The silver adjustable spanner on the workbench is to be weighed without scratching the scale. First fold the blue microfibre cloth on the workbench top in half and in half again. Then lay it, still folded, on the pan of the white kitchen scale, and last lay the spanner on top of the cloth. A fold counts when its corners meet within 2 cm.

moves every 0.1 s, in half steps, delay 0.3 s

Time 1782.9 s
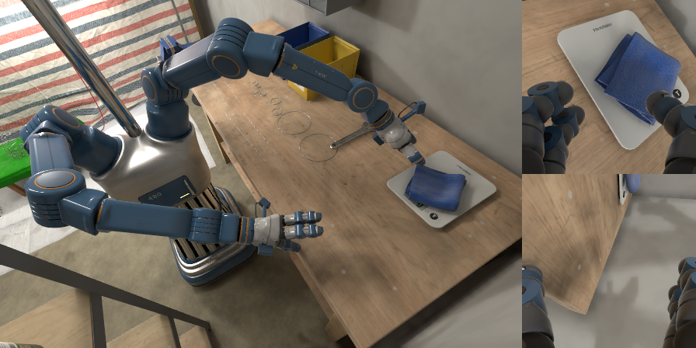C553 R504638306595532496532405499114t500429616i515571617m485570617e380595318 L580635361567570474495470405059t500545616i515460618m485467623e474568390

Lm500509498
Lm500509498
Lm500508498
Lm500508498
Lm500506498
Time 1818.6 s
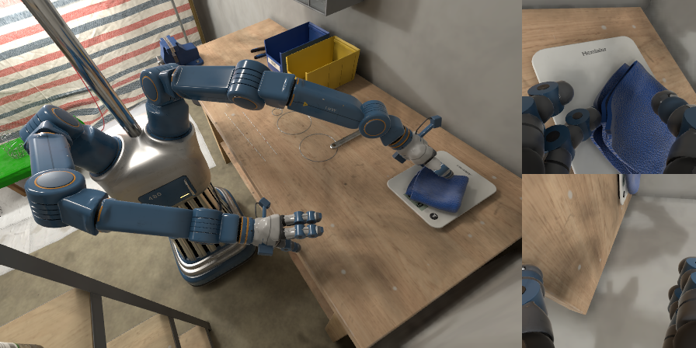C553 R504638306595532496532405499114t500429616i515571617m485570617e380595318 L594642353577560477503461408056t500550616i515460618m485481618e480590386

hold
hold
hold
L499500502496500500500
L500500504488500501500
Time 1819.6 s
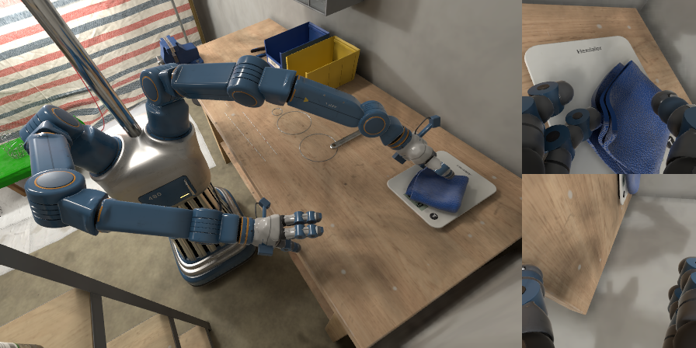C553 R504638306595532496532405499114t500429616i515571617m485570617e380595318 L593642353577557471503452412056t500550616i515460618m485481618e482586392

L499498506475500500500
L500496504476502499500
L500496504474502498500
L501496507471500498500e520548583
L502494505473500499500
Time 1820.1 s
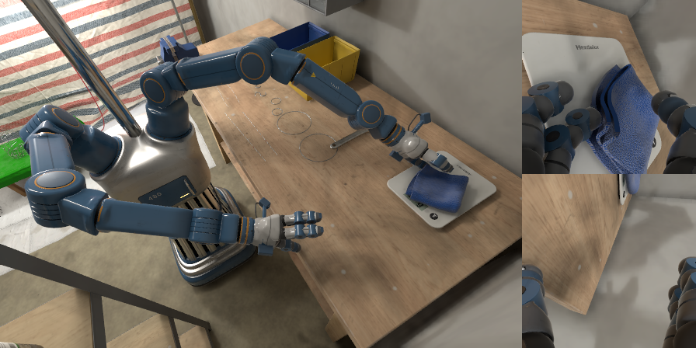C553 R504638306595532496532405499114t500429616i515571617m485570617e380595318 L593642355578548459503432426056t500550616i515460618m485482618e488586411

L500494504480500499500
L499496502487500500500
hold
L500500500498502499500
hold
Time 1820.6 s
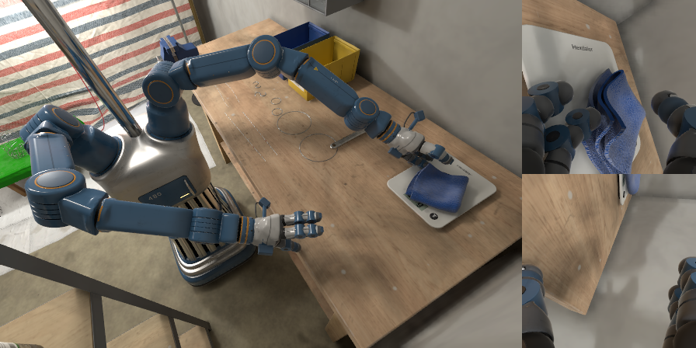C553 R504638306595532496532405499114t500429616i515571617m485570617e380595318 L593641356578538450503419442056t500550616i515460618m485482618e491595426

L500500500
hold
hold
hold
L500496500497500501500e501510507
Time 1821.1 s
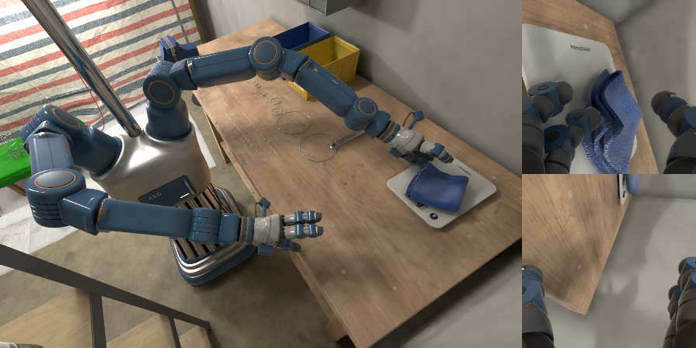C553 R504638306595532496532405499114t500429616i515571617m485570617e380595318 L593641356578537449502418443056t500550616i515460618m485482618e491596426

L499492502496500500500e501508512
L501490503496500500500e498506512
L500488500496500498500e500506509
L499492502496500498500e501504507
L499492502496500500500e501504507
L500494500e501504503
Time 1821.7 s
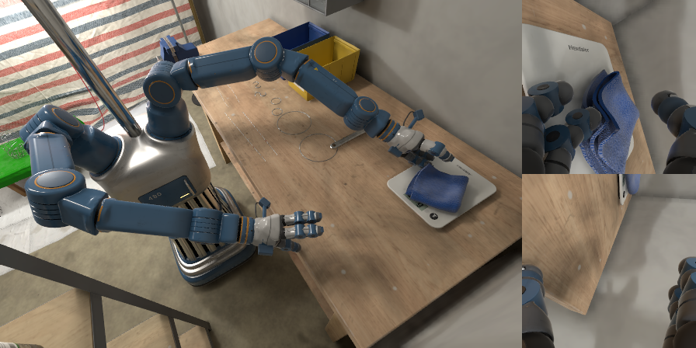C553 R504638306595532496532405499114t500429616i515571617m485570617e380595318 L594640356578535448502416446056t500550616i515460618m485482618e491598428

Le499504502
hold
hold
L500500504504500500500
L501504507511500501500
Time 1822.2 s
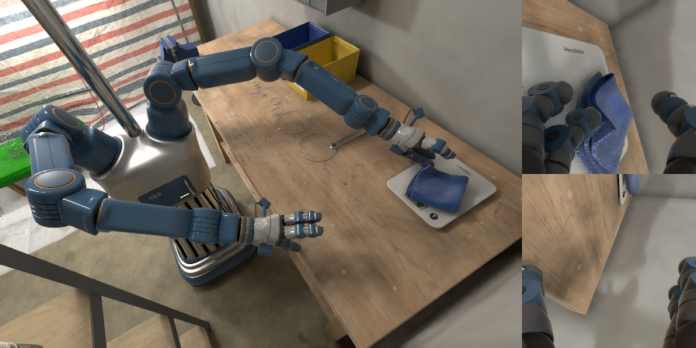C553 R504638306595532496532405499114t500429616i515571617m485570617e380595318 L594639356578534448502415448056t500550616i515460618m485482618e491599429

L502506510516502499500
L503506511518502500500
L502508513522500500500
L502510513525500500500
L502510513526500502500
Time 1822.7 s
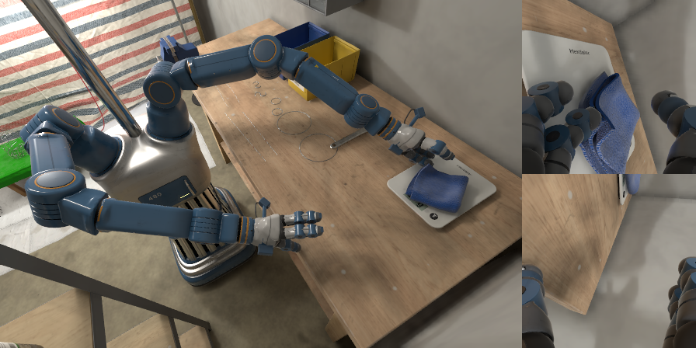C553 R504638306595532496532405499114t500429616i515571617m485570617e380595318 L594640358578539450502420440056t500550616i515460618m485482618e491593425

L503508511526498502500
L503504511527498501500
L503504511527500501500
L503502511527500501500
L503502511530498500500
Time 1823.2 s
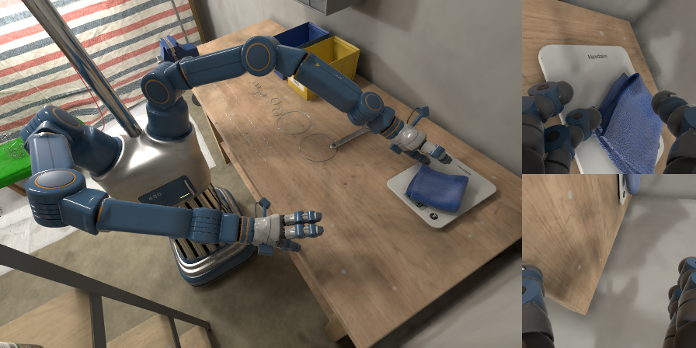C553 R504638306595532496532405499114t500429616i515571617m485570617e380595318 L595643361577550460502436424056t500550616i515460618m485482618e487585408

L502502510530498500500
L503500508522498500500
L503502508516498499500
L502502505509500500500
hold
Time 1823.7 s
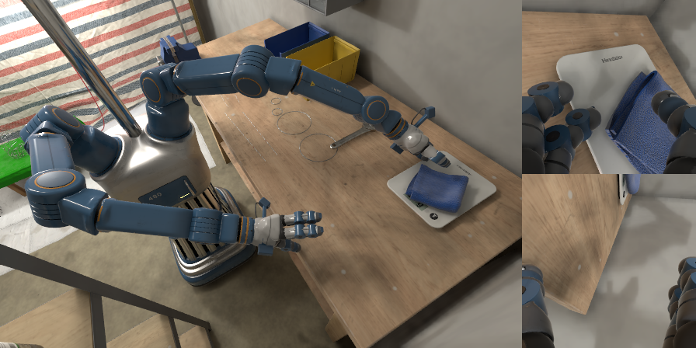C553 R504638306595532496532405499114t500429616i515571617m485570617e380595318 L596643362577558474502457410056t500550616i515460618m485482618e482587392

hold
hold
L499500502
L493492505t500495500i500505500m500493500
L478476511t500489500i500511500
L466464514495496502500t500488500i500512500
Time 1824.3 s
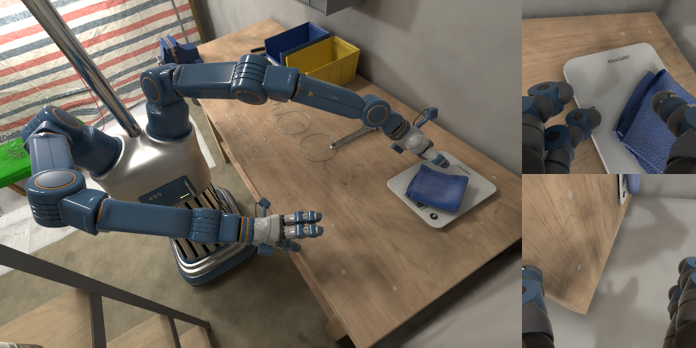C553 R504638306595532496532405499114t500429616i515571617m485570617e380595318 L596644363577560477503461408056t500550616i515460618m485482618e482589390

L459464513484490505500t500488500i500511500
L461474509473486508500t500488500i500506500
L469482504469484511500t500488500i500505500
L473488504469484511500t500498499i500504499m500502499
L472490501470484509500t500499500i500502500m500499500
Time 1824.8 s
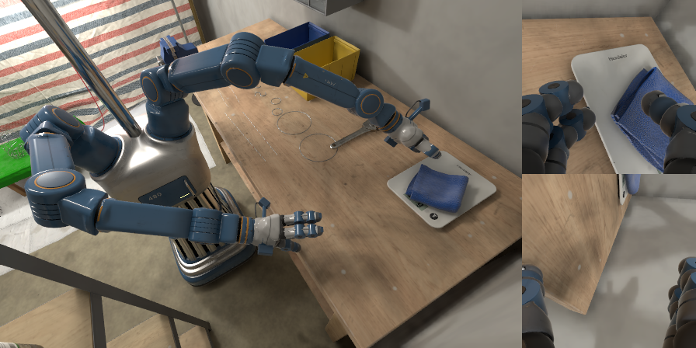C553 R504638306595532496532405499114t500429616i515571617m485570617e380595318 L589637366577559476508454412042t500538616i515471618m485475617e478571395

L473488504470482509500t500498500m500500499
L474488502468484510500t500493499i500504499m500503499
L472488501468484510500t500499500i500500499m500499500
L474488502470484509500t500499499i500501499m500500501
L473488499470484509500t500499501i500498501m500498501
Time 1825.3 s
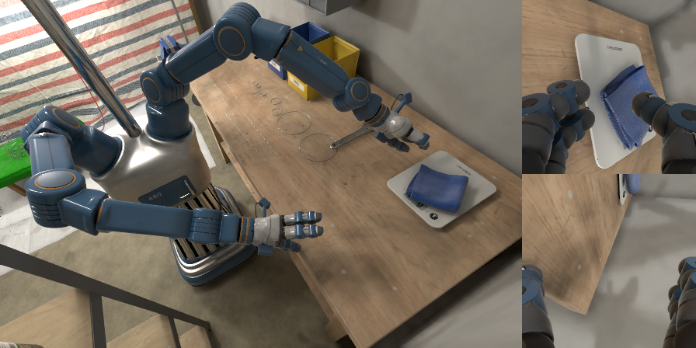C553 R504638306595532496532405499114t500429616i515571617m485570617e380595318 L581634366576559471526432431033t500531616i515474618m485475617e478563409

L478488500468484510500i500499501
L479490500468484510500
L483492502469484511500t500499500
L487494500469484511500
L489496499470482509500
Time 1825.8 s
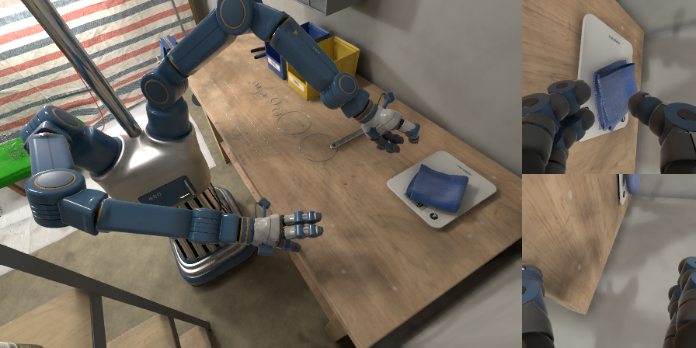C553 R504638306595532496532405499114t500429616i515571617m485570617e380595318 L575630366575556466542419459030t500528616i515475618m485475617e479561424

L495500502470482509500
L499500502469484511500
L502502501469484511500
L504504500469484511500
L506504501469482511500
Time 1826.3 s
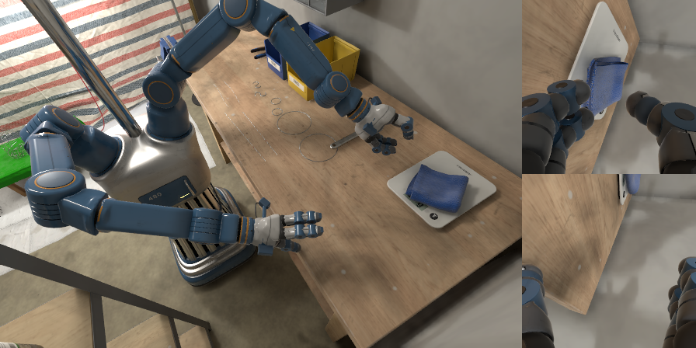C553 R504638306595532496532405499114t500429616i515571617m485570617e380595318 L572630366576553463554416491030t500527616i515475618m485474618e480564432

L506504501471482512500
L506504501471484512500
L506504501469484511500
L508504502469482511500
L506504501469482511500
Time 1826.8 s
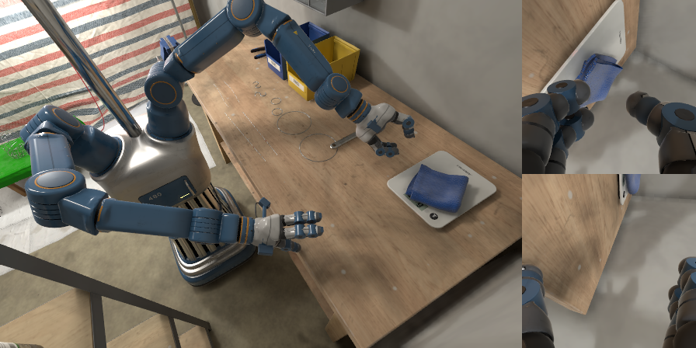C553 R504638306595532496532405499114t500429616i515571617m485570617e380595318 L573631366577551460562425524029t500527616i515475618m485474618e483570438

L505504498469484511500
L506504501471484512500
L506504501471482512500
L506504501469482511500
L507504499470484509500
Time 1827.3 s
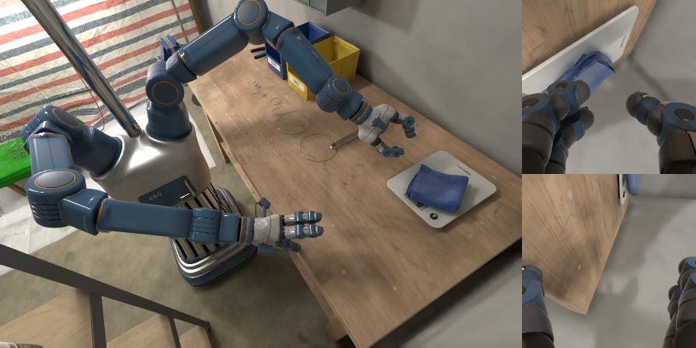C553 R504638306595532496532405499114t500429616i515571617m485570617e380595318 L575632366578547459563443553029t500527616i515475618m485474618e485578442

L506506501469484511500
L506504501469482511500
L506504501471482512500
L506506501472484510500
L505508498470484509500
